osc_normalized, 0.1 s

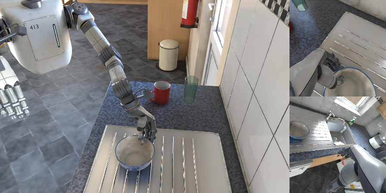R 461 -219 290, 0 0 -100, 100 0 0, 96, tips 15 -12 123, 21 106 124, 4 106 125, -13 107 122, -28 104 102. L 645 116 50, 51 -37 -77, 5 -89 46, 29, tips 15 -25 124, 21 -69 125, 4 -69 125, -12 -70 122, -28 -72 109. Camera 1098 -262 706, -62 50 -60, 63 77 0

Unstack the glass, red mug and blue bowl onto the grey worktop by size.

[0.000, 0.000, 0.000, 0.000, 0.000, 0.000, -1.00, 0.000, 0.000, 0.000, 0.000, 0.000, 0.000, 0.000, 0.000, 0.000, 0.000, 0.000, 0.000, 0.000, 0.000, 0.000, 0.000, 0.000, 0.000, 0.000, 0.000, 0.000, 0.39, 0.000, 0.000, 0.000, 0.000, 0.000, 0.000, 0.000, 0.000, 0.000, 0.000, 0.000, 0.000, 0.000, 0.000, 0.000]
